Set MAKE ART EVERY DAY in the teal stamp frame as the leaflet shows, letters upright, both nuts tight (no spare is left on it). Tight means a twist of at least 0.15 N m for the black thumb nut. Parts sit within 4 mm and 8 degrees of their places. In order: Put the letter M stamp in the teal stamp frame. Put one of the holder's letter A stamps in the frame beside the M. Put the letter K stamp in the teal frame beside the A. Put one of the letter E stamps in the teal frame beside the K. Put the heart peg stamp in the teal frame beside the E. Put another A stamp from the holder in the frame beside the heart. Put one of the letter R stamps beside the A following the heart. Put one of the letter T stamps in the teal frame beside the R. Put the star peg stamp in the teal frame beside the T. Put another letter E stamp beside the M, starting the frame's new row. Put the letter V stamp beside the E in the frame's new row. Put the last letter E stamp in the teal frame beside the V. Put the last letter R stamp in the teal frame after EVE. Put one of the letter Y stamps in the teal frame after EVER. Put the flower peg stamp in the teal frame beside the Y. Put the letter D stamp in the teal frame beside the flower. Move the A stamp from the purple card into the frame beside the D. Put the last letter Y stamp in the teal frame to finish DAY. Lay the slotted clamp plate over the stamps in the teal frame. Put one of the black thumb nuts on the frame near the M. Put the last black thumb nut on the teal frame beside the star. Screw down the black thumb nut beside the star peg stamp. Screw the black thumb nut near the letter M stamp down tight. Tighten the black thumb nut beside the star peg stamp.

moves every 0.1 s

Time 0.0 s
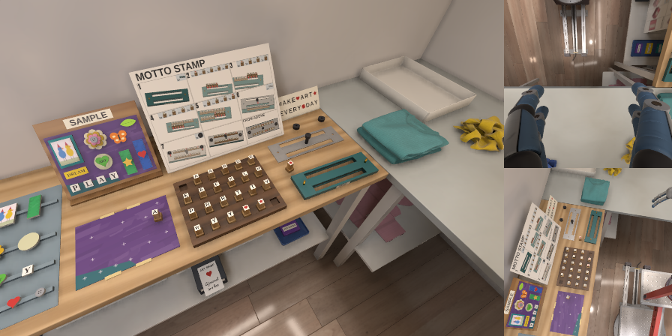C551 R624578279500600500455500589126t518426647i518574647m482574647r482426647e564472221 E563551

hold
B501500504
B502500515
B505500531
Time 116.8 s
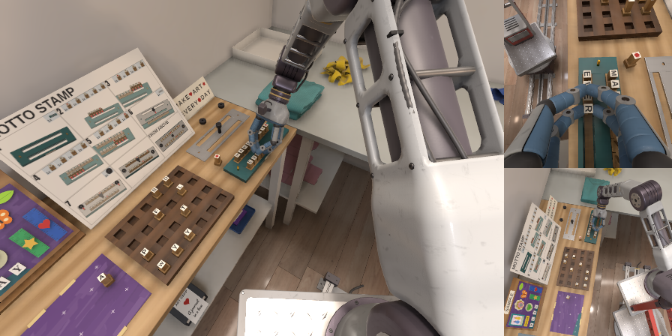C553 R506635372467582453417499556000t518493646i518504646m482513646r482488646e536516336 E502552

R499504499t500496501i500506500m500498500r500501500
Rt500495501i500507501m500499500r500501500
Rm500498500
hold
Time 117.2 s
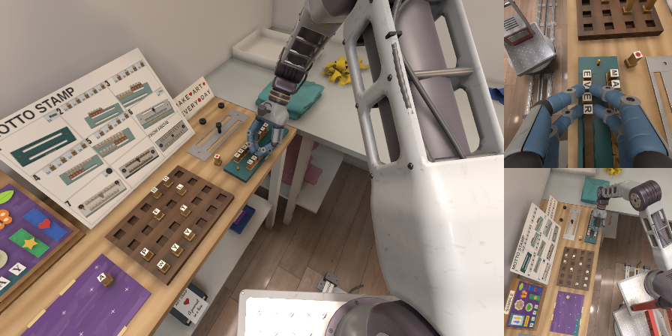C553 R506636372467582453417499556006t518488647i518511647m482514647r482486647e536517336 E502552

hold
Rt500498500i500503500m500499499r500501499
Rt500495500i500506500m500502499r500497499
R499501500t500494500i500507500m500504499r500496499
R499500500m500505500r500495500
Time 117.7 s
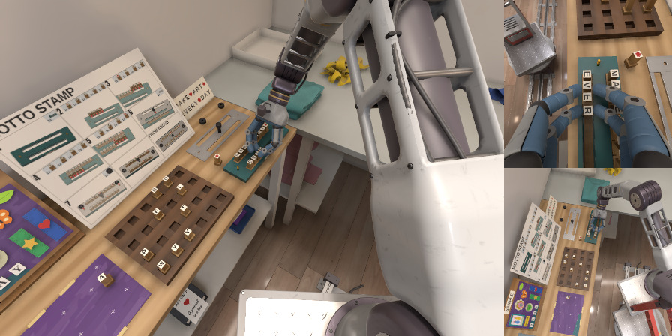C553 R505636372467582453417499556017t518483647i518516647m482516646r482484646e536517336 E502552

R500496500m500503500r500497500
R501491500t500499500i500502500m500502500
R500481501t500497500i500503500m500503500r500497500
R498472499
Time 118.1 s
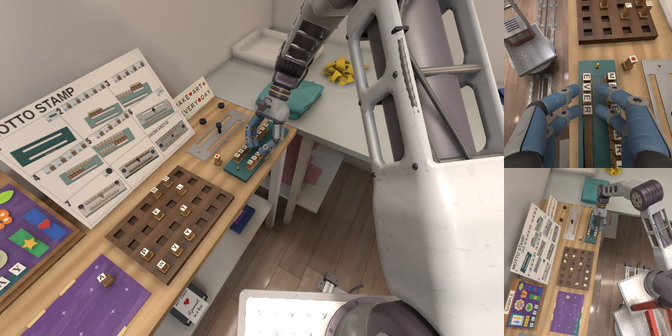C553 R505630372467582453417499556023t518481647i518519647m482519646r482481646e536515335 E502552

R492473491
R486481481
R479491468499499500500
R474497459
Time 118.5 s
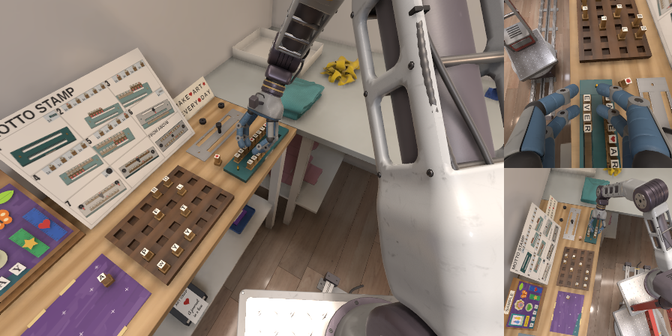C553 R499624362467581452417499556025t518479647i518521647m482521646r482479646e533506328 E502552

R470500453500498500500
R469500451
R468501451500499500500
R466501452
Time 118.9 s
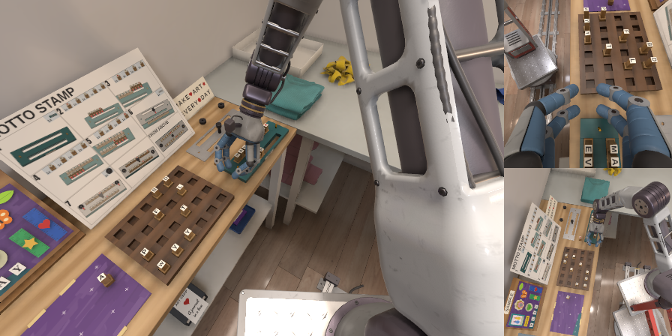C553 R486624342468582452416499554026t518479647i518521647m482521646r482479646e525498319 E502552

R467501453500499499500
R469502454
R470502454499499500500
R469502453
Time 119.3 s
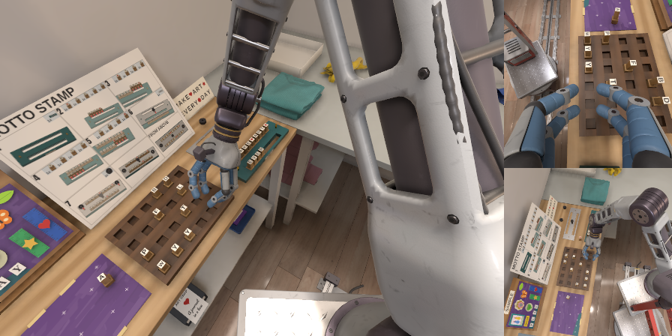C553 R472625322470582451415500553026t518479647i518521647m482521646r482479646e516493310 E502552

R468500455500499500500
R470499459500499500500
R477500468
R485501478
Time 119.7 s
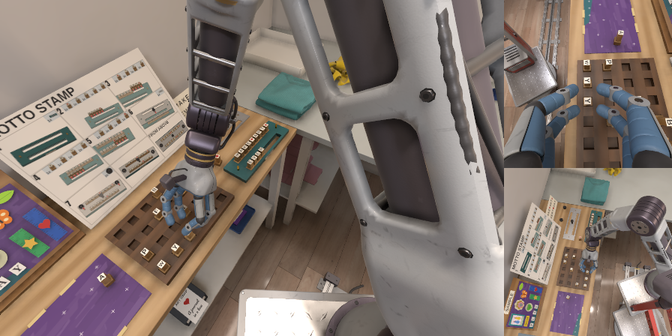C553 R461625307471582451415500552026t518479647i518521647m482521646r482479646e508490302 E502552

R493501489
R498501497
hold
R500500500500499500500
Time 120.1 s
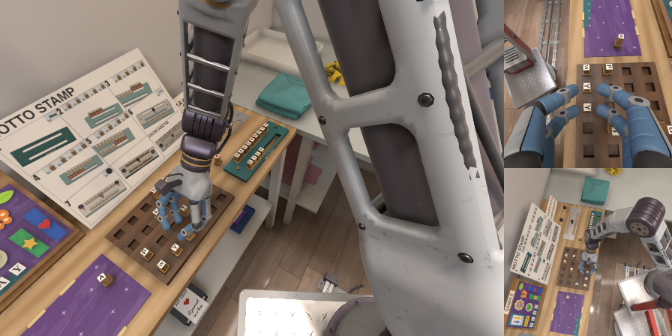C553 R460625305470582451415500552026t518479647i518521647m482521646r482479646e506490301 E502552

hold
R500500500
R500501500
R501506499
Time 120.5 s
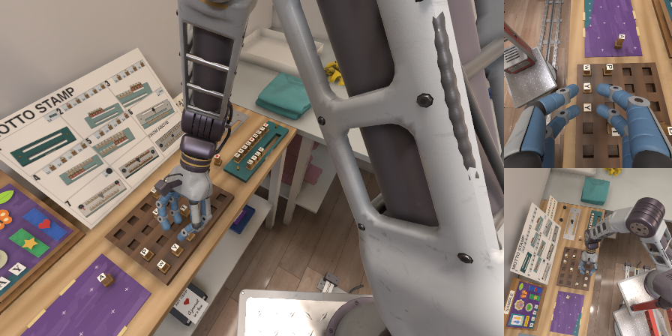C553 R460625305471582451414500551026t518479647i518521647m482521646r482479646e506490301 E502552

R501511497
R502515497
R502517498t500502500i500498500m500499500r500501500
R501516499t500505500i500495500m500495500r500504500
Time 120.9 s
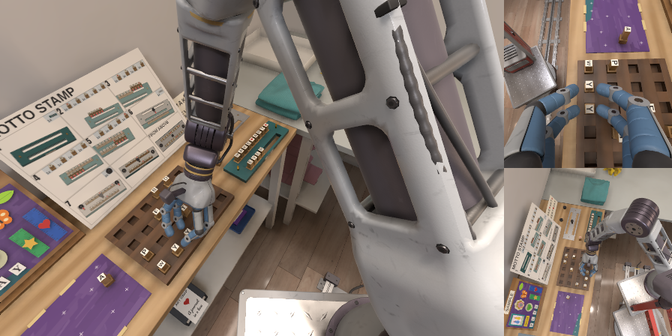C553 R461632304471582451414500551024t518480647i518520647m482520646r482479646e504494303 E502552

R500512499t500505500i500495500
R500507500t500505500i500495500m500495500r500504500
Rt500505500i500495500m500495500r500504500
Rt500505500i500495500m500495500r500504500
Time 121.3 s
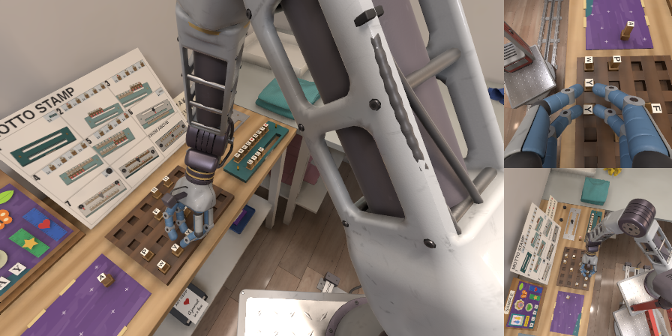C553 R461634304471582451414500551011t518487647i518514647m482514647r482484646e502496305 E502552

Rt500505500i500495500m500495500r500504500
Rt500505500i500494500m500495500r500505500
Rt500505500i500494500m500500499r500499500
Rt500505500i500494500m500501500r500499500
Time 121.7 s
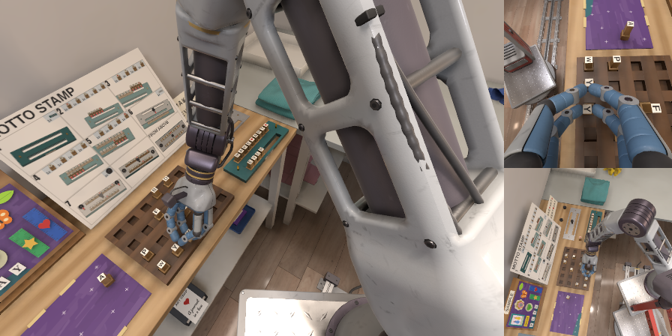C553 R461634304471582451414500551000t518493647i518508647m482513647r482485647e502496305 E502552

Rt500501499i500497498m500495498r500505498
Rt500506496i500490494m500486495r500514495
Rt500511493i500482489m500478490r500522490
R500498500t500515492i500478487m500474487r500526487
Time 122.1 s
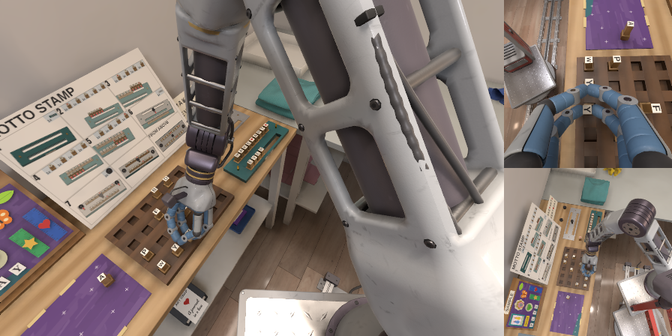C553 R461634304471582451414500551000t518494645i518505645m482511646r482487646e502496305 E502552

R501491500i500479488
R501482500r500525488
R503472503
R507467509
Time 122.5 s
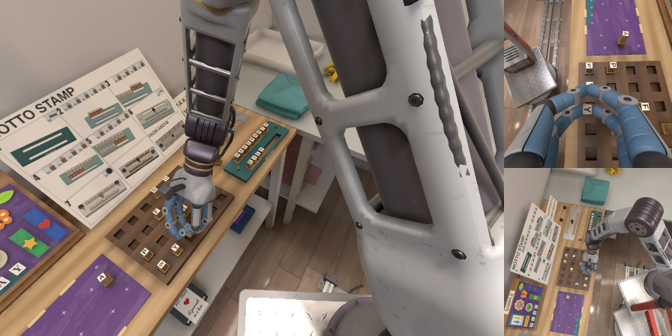C553 R462626305471582451414500552000t518495645i518505645m482511646r482487646e506491302 E502552

R514474522500501500500
R520486534
R526497542
R529501545499501500500
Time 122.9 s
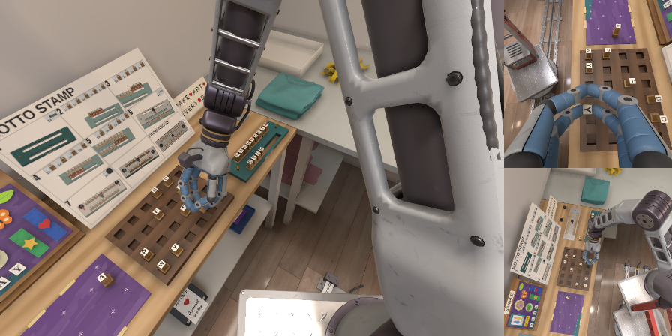C553 R471620319470582451415500552000t518495645i518505645m482511646r482487646e514489304 E502552

R530501547
R530500547
R531500547501501500500
R532500547
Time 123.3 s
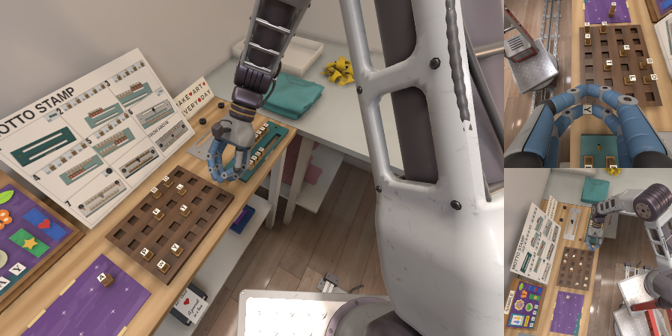C553 R484620339469582452416500554000t518495645i518505645m482511646r482487646e522494314 E502552

R532499547
R531499547500501499500
R533499547
R533500548
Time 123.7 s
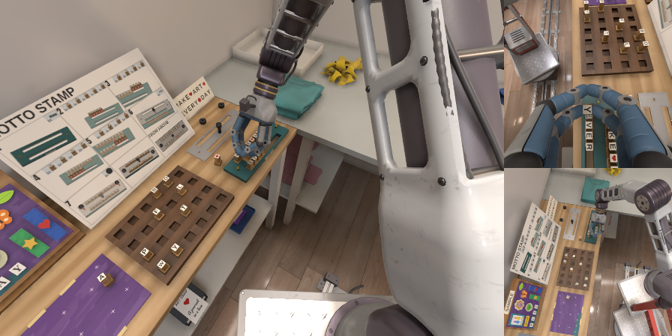C553 R497620359469582452416500555000t518495645i518505645m482511646r482487646e531500323 E502552

R531501546500501500500
R526503542
R520511532
R514521521
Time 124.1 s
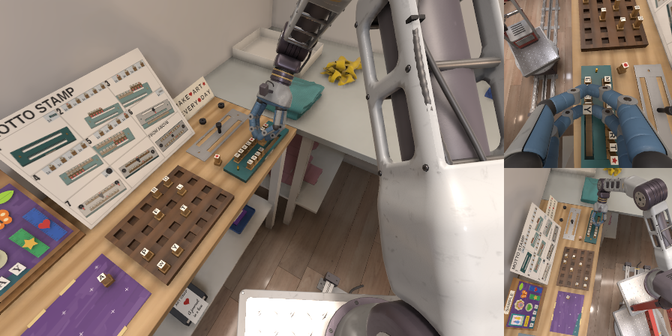C553 R507623375468582452417500555000t518495645i518505645m482511646r482487646e537510332 E502552

R507525511
R502523505
R499513502
R499505500
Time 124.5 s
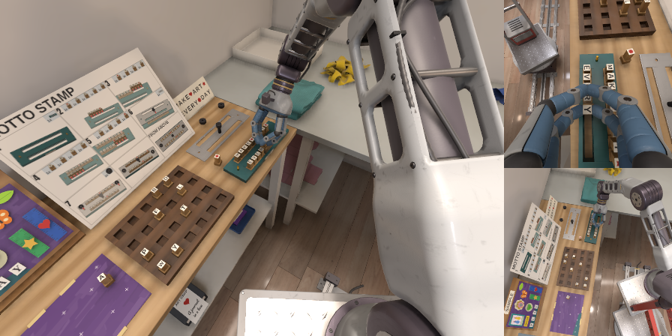C553 R508630377468582452417500555000t518495645i518505645m482511646r482487646e538517337 E502552

R500500500
hold
R500500500
R499502500500501499500
R499504500500501498500
